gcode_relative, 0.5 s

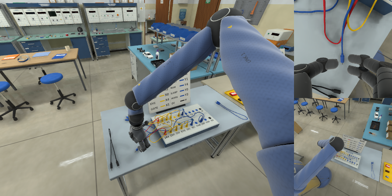R 555 34 55, 0 0 -100, -75 -66 0, 21, tips 0 -22 159, 15 21 160, -15 22 160. Base. Head -2 38. Camera 143 -6 751, 78 -3 -62, -3 -100 0

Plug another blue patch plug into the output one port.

G91 G1 X1.1 Y-0.2 Z-40.1 A0.0 B-0.3 C3.1 S20.9
